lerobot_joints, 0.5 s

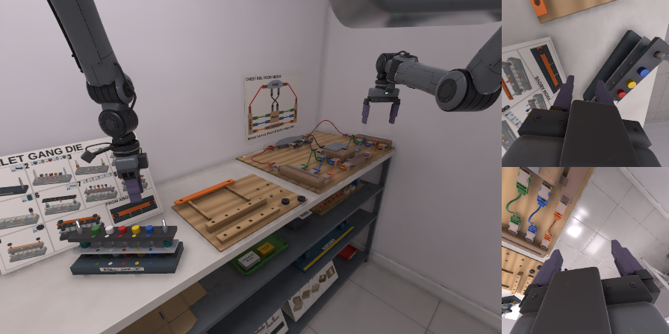R joints 29 -3 -4 74 -4 -104 9, 590 -188 258, 0 0 -100, 0 -100 0, 94. L joints 10 95 -74 95 -26 0 24, 171 616 149, 0 0 -100, -93 -38 0, 42. Torso joints 788. Base. Camera -407 239 490, 91 8 -40, 8 -100 -2
{"right_j1.pos": 29.5, "right_j2.pos": -3.3, "right_j3.pos": -4.0, "right_j4.pos": 74.0, "right_j5.pos": -3.9, "right_j6.pos": -103.7, "right_j7.pos": 9.0, "right_grip.pos": 100, "left_j1.pos": 9.8, "left_j2.pos": 94.8, "left_j3.pos": -74.2, "left_j4.pos": 95.0, "left_j5.pos": -25.6, "left_j6.pos": 0.2, "left_j7.pos": 23.6, "left_grip.pos": 45, "t1.pos": 788.5, "forward.pos": 0.0, "left.pos": 0.0, "turn_left.pos": 0.0}

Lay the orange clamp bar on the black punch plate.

{"right_j1.pos": 29.5, "right_j2.pos": -3.3, "right_j3.pos": -4.0, "right_j4.pos": 74.0, "right_j5.pos": -3.9, "right_j6.pos": -103.7, "right_j7.pos": 8.9, "right_grip.pos": 100, "left_j1.pos": 17.2, "left_j2.pos": 83.1, "left_j3.pos": -65.5, "left_j4.pos": 91.0, "left_j5.pos": -41.9, "left_j6.pos": -7.4, "left_j7.pos": 34.4, "left_grip.pos": 45, "t1.pos": 788.5, "forward.pos": -0.1, "left.pos": 0.1, "turn_left.pos": 0.0}
